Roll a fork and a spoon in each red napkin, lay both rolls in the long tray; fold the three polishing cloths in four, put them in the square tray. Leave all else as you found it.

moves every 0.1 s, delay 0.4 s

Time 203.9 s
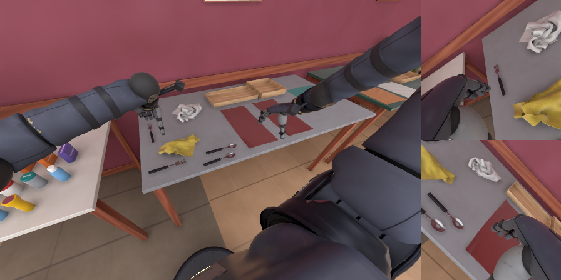C545 R561597363500600500446500584096t515488623i521606624m504606625r487607622l472604602e581487295 L445590362500600500554500416096t515512623i521394624m504394625r487393622l472396602e407545277 E467546

hold
E497489
E490464
E482432
E475407
E473400
E477414
E486445
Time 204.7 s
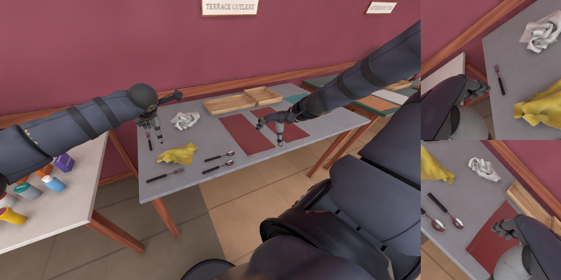C540 R557599363500600500444500583096t515488623i521606624m504606625r487607622l472604602e579489296 L442592360500600500556500417096t515512623i521394624m504394625r487393622l472396602e406547274 E466541

hold
hold
hold
hold
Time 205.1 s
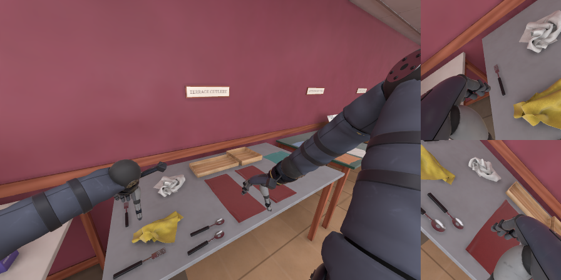C517 R543607367500600500436500576096t515488623i521606624m504606625r487607622l472604602e572497302 L428600352500600500564500424096t515512623i521394624m504394625r487393622l472396602e402555263 E460518

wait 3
L501501500500500499500
L504503500501499497500
L508505501502498494500e498502498
L512507502502497490500e499502499
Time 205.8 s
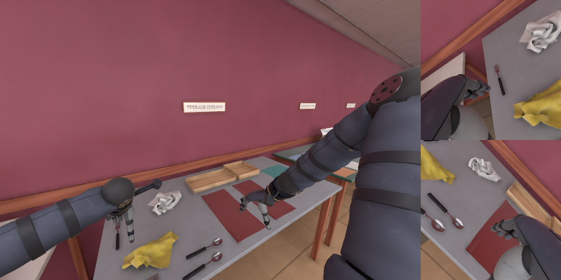C514 R541608367500600500435500576096t515488623i521606624m504606625r487607622l472604602e571499303 L426602351500600500565500424096t515512623i521394624m504394625r487393622l472396602e402556261 E459514

L516510502503496487500e498505499
L520512501503494483500e497504498
L524512501503492480500e497506498
L527512502503491477500e497507498
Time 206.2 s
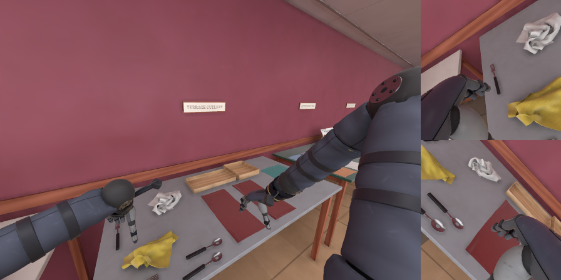C514 R541608367500600500435500576096t515488623i521606624m504606625r487607622l472604602e571499303 L429603351507600502567497426096t515512623i521394624m504394625r487393622l472396602e402557261 E459514

L530512501502489473500e497509499
L533511500501486469500e496512498
L534508500500483466500e495511496
L534505499497481464500e495511496
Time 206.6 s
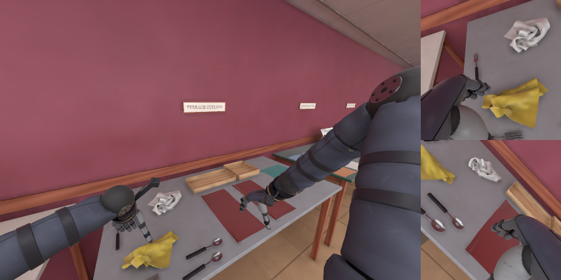C514 R541608367500600500435500576096t515488623i521606624m504606625r487607622l472604602e571499303 L440608352533594508571481432096t515512623i521394624m504394625r487393622l472396602e401559261 E459514

L533502499495479462500e495512496
L532499500492477459500e496511497
L529496501489475456500e495514495
L524490503486473453500e496516496
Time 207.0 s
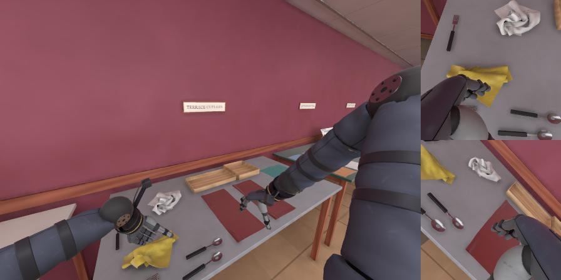C514 R541608367500600500435500576096t515488623i521606624m504606625r487607622l472604602e571498303 L456611353570568521567446449096t515512623i521394624m504394625r487393622l472396602e399563260 E459514

L520484506483471448500e496517495
L514476511482470443500e496518494
L504467516483470441500e497520494
L492461520484471441500e498520494
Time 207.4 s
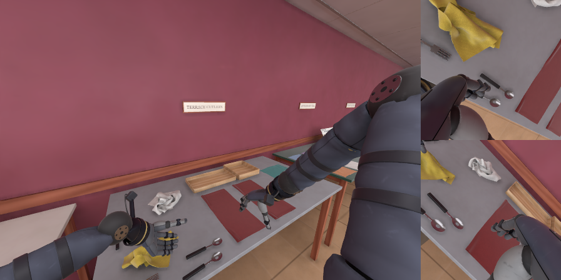C514 R541608367500600500435500576096t515488623i521606624m504606625r487607622l472604602e571498303 L471608354587519546531407480096t515512623i521394624m504394625r487393622l472396602e397569258 E459514

L479462521486472441500e499519495
L467468521486472442500
L457478519486472443500
L451491515485472444500
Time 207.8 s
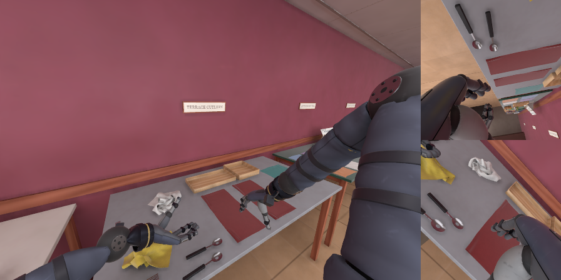C514 R541608367500600500435500576096t515488623i521606624m504606625r487607622l472604602e571499303 L474595361551473582450414503096t515512623i521394624m504394625r487393622l472396602e396576256 E459514

L448504510484473445500e501519494
L449516504484473448500e501517494
L452527497484473450500e502518494
L457535491484473453500e502517494
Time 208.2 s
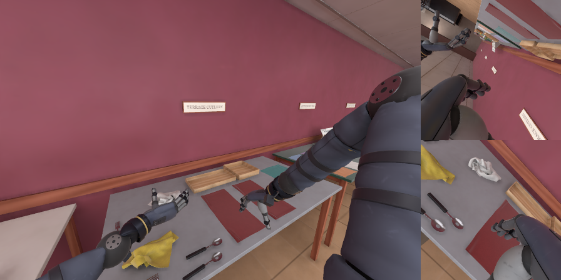C514 R541608367500600500435500576096t515488623i521606624m504606625r487607622l472604602e571499303 L456583371485478596403483481096t515512623i521394624m504394625r487393622l472396602e396584254 E459514

L464540486484474456500e503516495
L472543481484474460500e503515495
L479543477483475464500e503513496
L486541474483477467500e503511496
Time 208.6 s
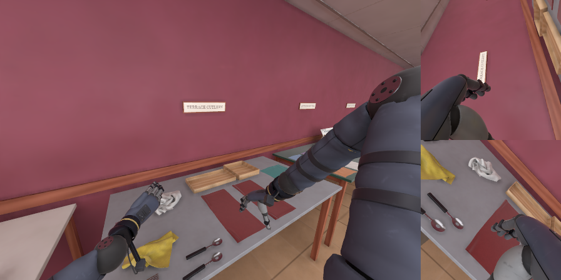C514 R541608367500600500435500576096t515488623i521606624m504606625r487607622l472604602e571499303 L432594371450531581432543441096t515512623i521394624m504394625r487393622l472396602e396591251 E459514

L492538473484479471500e502509496
L497535472485481475500e502509496
L500530473486483479500e502509496
L501525475487485482500e502507497
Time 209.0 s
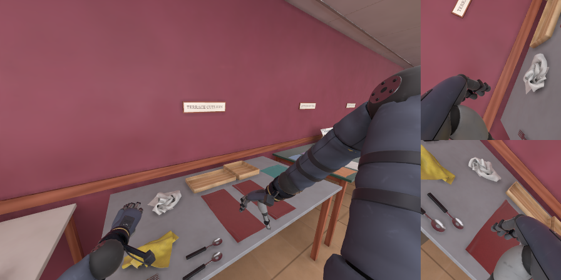C514 R541608367500600500435500576096t515488623i521606624m504606625r487607622l472604602e571499303 L421615361458578547491548413096t515512623i521394624m504394625r487393622l472396602e397598249 E459514

L503520477488487485500e502506498
L504516480489489488500e502505499
L504512484491492491500e501503499
L503508488494494494500
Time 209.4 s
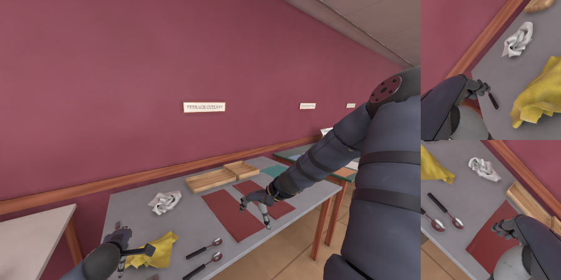C514 R541608367500600500435500576096t515488623i521606624m504606625r487607622l472604602e571499303 L421630348482597519530524408096t515512623i521394624m504394625r487393622l472396602e398602246 E459514

L501504492496496496500
L501502496
hold
hold
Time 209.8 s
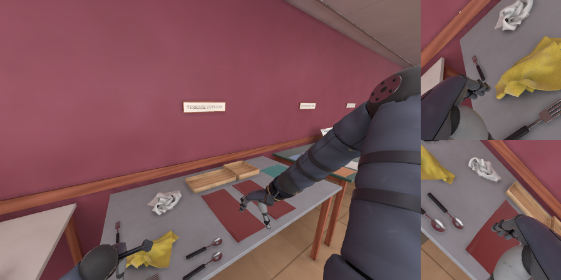C514 R541608367500600500435500576096t515488623i521606624m504606625r487607622l472604602e571498303 L423637339498600503547504412096t515512623i521394624m504394625r487393622l472396602e398605246 E459514

hold
L500505500t500492501i500508501m500508500r500508500l500506503
L500511500t500489501i500512501m500512500r500512500l500509505
L500516500500499500500t500487501i500513501m500512500r500512500
L500518500t500488500i500511500m500512500r500512500l501506503
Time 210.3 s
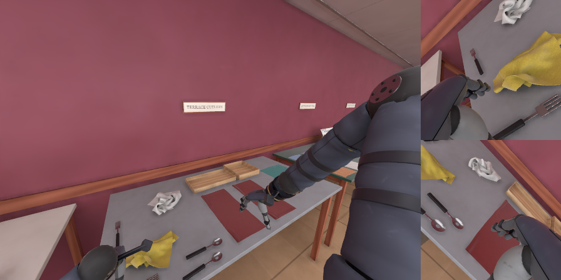C514 R541608367500600500435500576096t515488623i521606624m504606625r487607622l472604602e571498303 L424638337500600500549500413096t515512623i521394624m504394625r487393622l472396602e398605245 E459514

L500519500t500488500i500511500m500512500r500512500l501509503
L500520500500499500500t500488500i500510500m500512500r500512500l501511502
L501520499t500488500i500511500m500512500r500512500l500513501
L501519499t500489500i500512500m500512500r500512500
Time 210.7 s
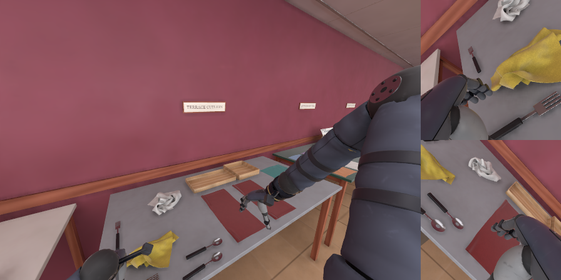C514 R541608367500600500435500576096t515488623i521606624m504606625r487607622l472604602e571498303 L424642338500600500550500413080t515501624i521407626m504405625r488405622l472403606e399607245 E459514

L500514500t500492500i500505500m500505500r500505500l499508499e501502498
L500509500t500498500i500504500m500504500r500504500l500504500
L500504500t500501500m500501500l500503500
Lt500495499i500506499m500503499
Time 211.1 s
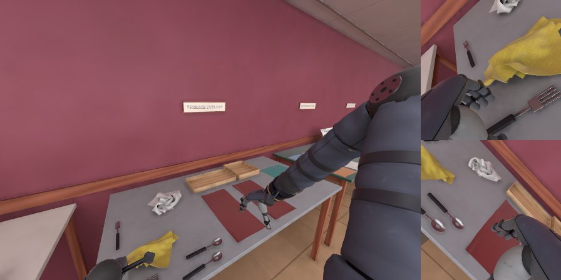C514 R541608367500600500435500576096t515488623i521606624m504606625r487607622l472604602e571498303 L424651337500600500550500414051t515486625i521420626m504420625r488420622l473418610e401611243 E459514

Lt500498500i500501500m500501500l500501500
Lt500494499i500503499m500502500
L500500500t500501500i500498500m500500501
L500501500
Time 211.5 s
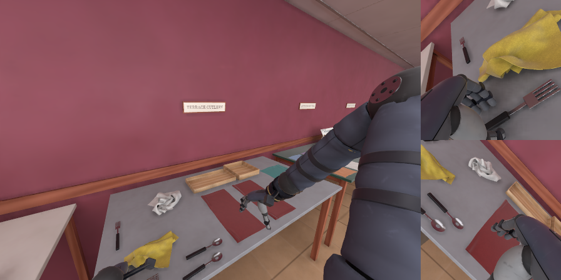C514 R541608367500600500435500576096t515488623i521606624m504606625r487607622l472604602e571499303 L424656337500600500551500414037t515480625i521428626m504427625r488427622l472425609e402612242 E459514

L500503500m500499500
L500503499
L500502499
L500501500
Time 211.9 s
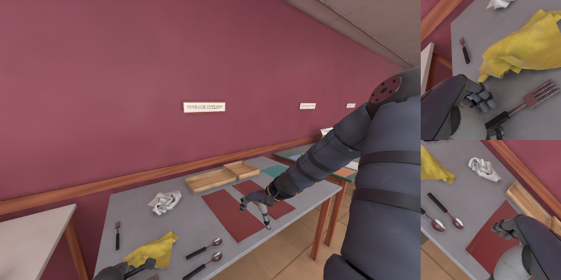C514 R541608367500600500435500576096t515488623i521606624m504606625r487607622l472604602e571499303 L424656338500600500551500414032t515476624i521430625m504429626r488428622l472426609e402612243 E459514

hold
hold
hold
L500502500
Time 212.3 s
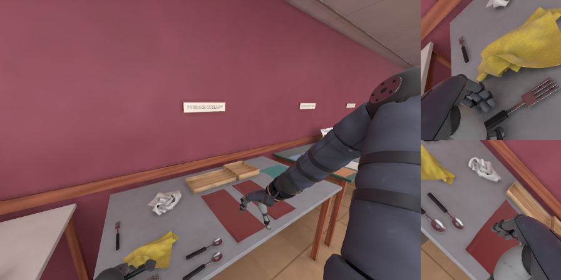C514 R541608367500600500435500576096t515488623i521606624m504606625r487607622l472604602e571499303 L424657337500600500551500414034t515478624i521429625m504428625r488428622l472426609e402613242 E459514

L500503500
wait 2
Lt500497500i500503500m500504500r500504500l500504500
L500500500t500496500i500504500m500505500r500505500l500505500
Li500504500m500505500r500505500l500505500
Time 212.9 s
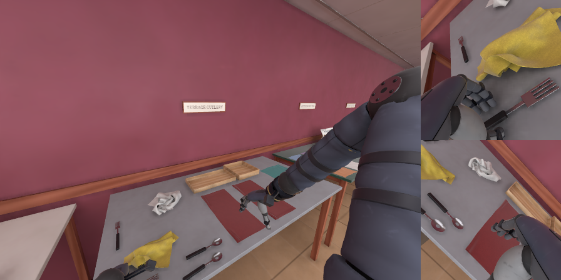C514 R541608368500600500435500576096t515488623i521606624m504606625r487607622l472604602e571499303 L424658338500600500550500414034t515478624i521429625m504428625r488428622l472426609e402613242 E459514

Lt500496500i500504500m500505500r500505500l500505500
Li500504500m500505500r500505500l500505500
Lt500497500i500504500m500505500r500505500l500505500
Lt500497500i500505500m500505500r500505500l500506500
Lt500496500i500505500m500505500r500505500l500506500
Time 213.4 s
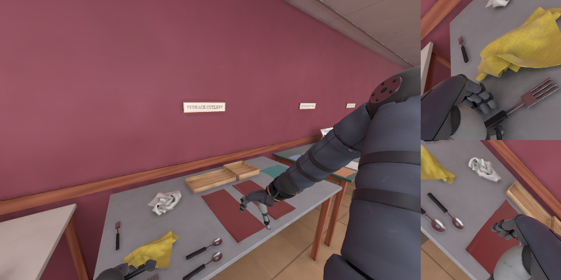C514 R541608367500600500435500576096t515488623i521606624m504606625r487607622l472604602e571499303 L424658338500600500550500414027t515475624i521432625m504433625r488433622l472430609e402613242 E459514

Lt500496500i500505500m500505500r500505500l500506500
Lt500496500i500505500m500505500r500505500l501506500
Lt500501500i500505500m500501500r500505500l501506500
Li500505500r500505500
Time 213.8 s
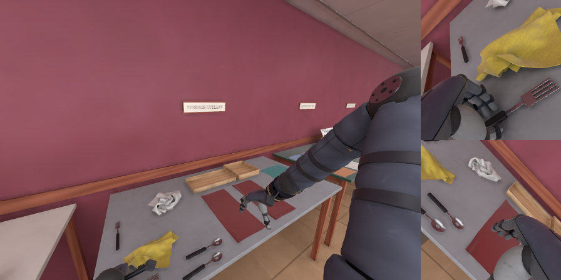C514 R541608367500600500435500576096t515488623i521606624m504606625r487607622l472604602e571499303 L424658338500600500551500414018t515471624i521437625m504439625r488439622l472437609e402613242 E459514

Lt500493499i500502499m500502499
Lt501483495i500505497m500505498r500502500
L500500499t502476492i499508496m500506497r500503499
L499498499i499511496
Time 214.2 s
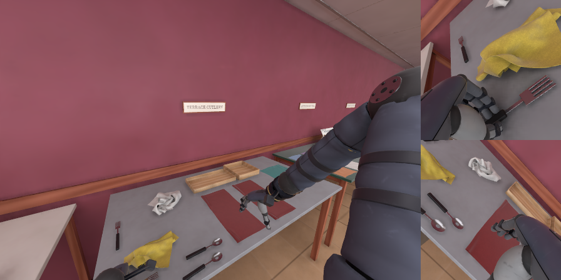C514 R541608367500600500435500576096t515488623i521606624m504606625r487607622l472604602e571499303 L424658338500600500550500414012t515470625i521442626m504443626r487445622l473445609e402613242 E459514

L499495500i499512495m501507497r501504498
L500491500t500480493i500513495
L501489500
L500489500r500499500
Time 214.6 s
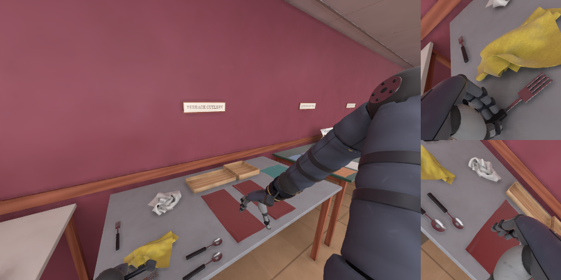C514 R541608367500600500435500576096t515488623i521606624m504606625r487607622l472604602e571499303 L424658337500600500550500414009t516467624i521442625m504444625r487447622l473447609e402613242 E459514

L500489500
L500489500
L499489500
L499491500
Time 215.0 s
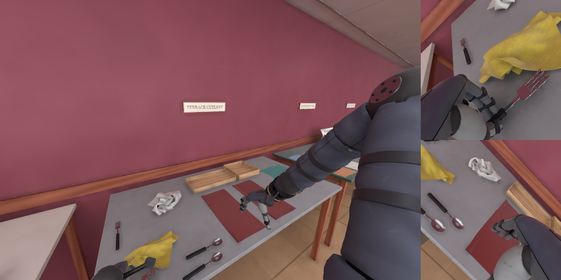C514 R541608367500600500435500576096t515488623i521606624m504606625r487607622l472604602e571499303 L424654337500600500550500414008t516467624i521442625m505444625r488450621l473447609e402612243 E459514

L500495500
L500498500
hold
hold
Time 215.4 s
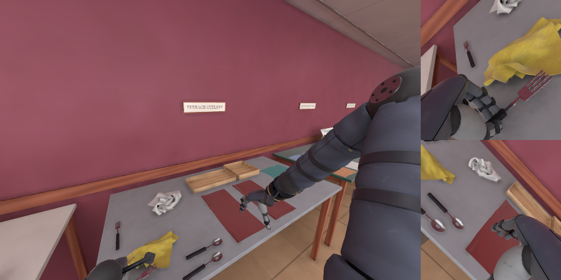C514 R541608367500600500435500576096t515488623i521606624m504606625r487607622l472604602e571499303 L424650337500600500550500414008t516467624i522443625m505444626r488449621l473447609e401610243 E459514

hold
L497490493500499500500
L493479487500498500500
L488470482500497500500e484490491
L486464478500496500500e481486490
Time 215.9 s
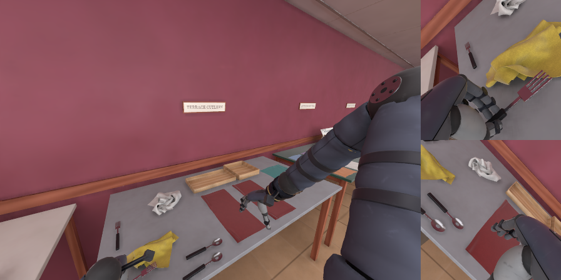C514 R541608367500600500435500576096t515488623i521606624m504606625r487607622l472604602e571499303 L424648338500600500550500414008t516467624i522443625m505444626r488449621l473447609e401610244 E459514

L484464474499497500500m500508496
L483468471499497500500
L481476466500497500500
L480483462
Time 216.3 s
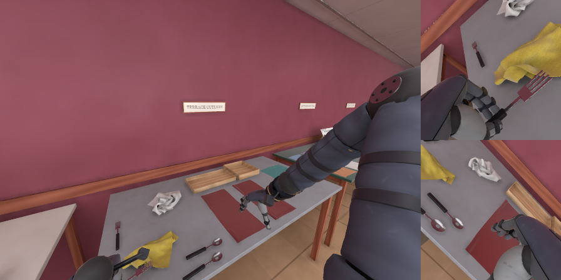C514 R541608367500600500435500576096t515488623i521606624m504606625r487607622l472604602e571499303 L421640333500600500553500415008t516467624i522443625m505444626r488449621l473447609e396608241 E459514

L479486460499498499500
L479487460499498499500
L479487459499498500500e483492463
L480487459499498500500e484490461
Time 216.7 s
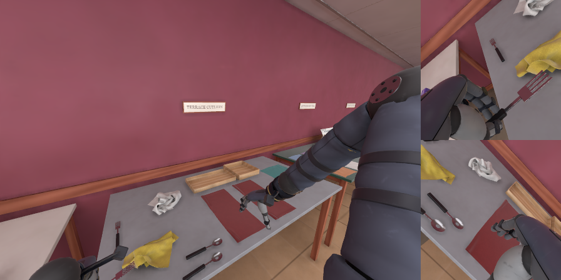C514 R541608367500600500435500576096t515488623i521606624m504606625r487607622l472604602e571499303 L413626320500600500557501418008t516467624i522443625m504444626r488449621l473447609e388603233 E459514

L480487460499498500500e486490460
L479487460500498500500
L479487460500498500500
L479487460499498500500
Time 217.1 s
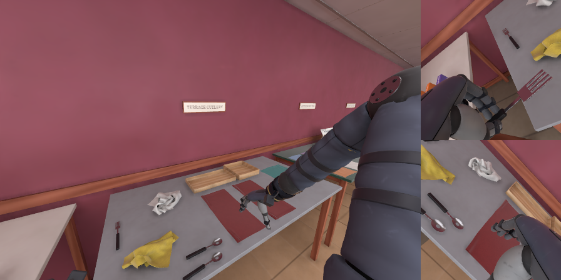C514 R541608367500600500435500576096t515488623i521606624m504606625r487607622l472604602e571499303 L404620302500600500560500420008t516467624i522443625m504444626r488449621l473447609e380602217 E459514

L479487460499498500500
L480487460500498500500
L480487460500498500500
L480487462499498499500
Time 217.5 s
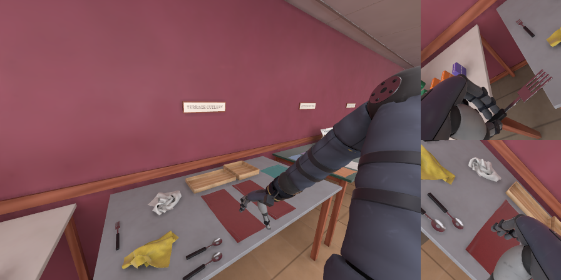C514 R541608367500600500435500576096t515488623i521606624m504606625r487607622l472604602e571499303 L395614284500600501562501422008t516467624i522443625m504444626r488449621l473447609e375597198 E459514

L484490471
L490493481500499500500i499509497m500510495r500501499l500501500
L496496491t501487495i499504499m500508496
L499499498r500501500
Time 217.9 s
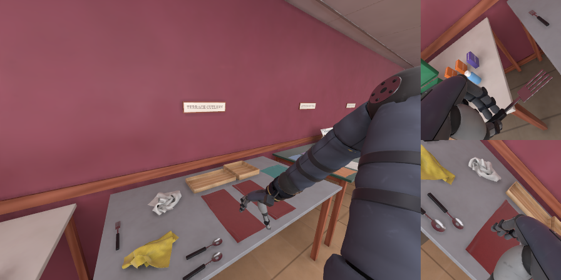C514 R541608367500600500435500576096t515488623i521606624m504606625r487607622l472604602e571499303 L385609266500600500564501424008t516467624i522443625m504444626r488449621l473447609e374589176 E459514

hold
hold
B501500500
Lr500501500 B508500500
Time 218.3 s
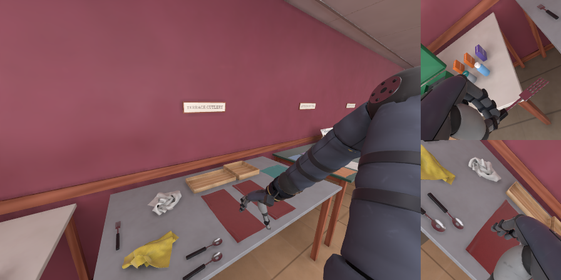C514 R541608368500600500435500576096t515488623i521606624m504606625r487607622l472604602e571499303 L380605257500600500566500425000t515459622i521450623m504444626r488450620l473448609e377581163 E459514

B520500500
R498501502 B534500500
Lr500501500 B545500500
B553500500
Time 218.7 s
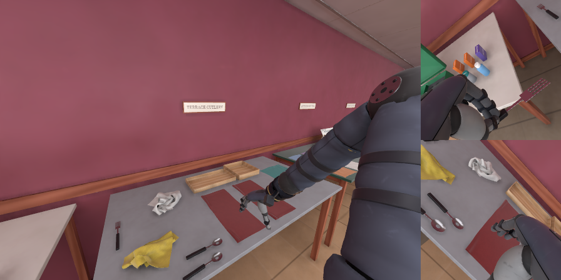C514 R541608367500600500435500576096t515488623i521606624m504606625r487607622l472604602e571499303 L380605257500600500566500425000t515458622i520449624m504444626r488450621l473448609e377581163 E459514

B558500500
Lr500501500 B559500499
B556500499
B549500500
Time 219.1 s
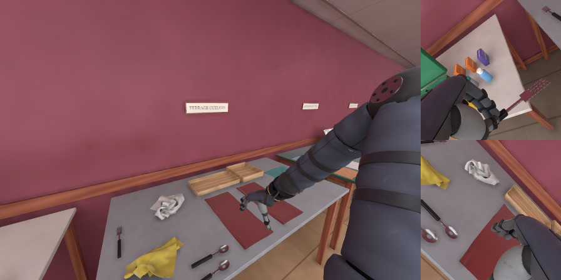C514 R541608368500600500435500576096t515488623i521606624m504606625r487607622l472604602e571499304 L380605257500600500566500425000t515458622i520449624m504444626r488451621l473448609e376581164 E459514

B538500500
B526500500
B512500500
hold
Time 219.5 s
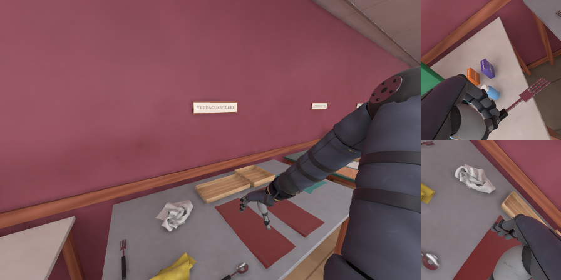C514 R541608367500600500435500576096t515488623i521606624m504606625r487607622l472604602e571499303 L380606257500600500566500425000t515458622i520449624m504444626r488452621l473448609e377581163 E459514

hold
hold
hold
hold
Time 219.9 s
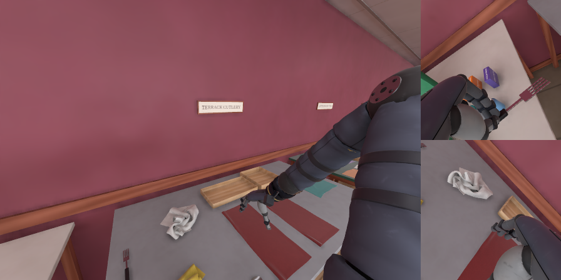C514 R541608367500600500435501576096t515488623i521606624m504606625r487607622l472604602e572498302 L381606257501600500566499425000t515458622i520449624m504444626r488452621l473448609e378581162 E459514

hold
hold
hold
hold
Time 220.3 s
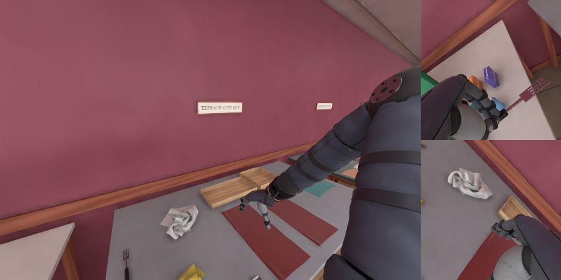C514 R541608367500600500435500576096t515488623i521606624m504606625r487607622l472604602e571499303 L380605257500600500566500425000t515458622i520449624m504444626r488452621l473448609e377581163 E459514

L506501503500502500500
L513502506500503500500
L519503508500505500500
L523504510500506500500
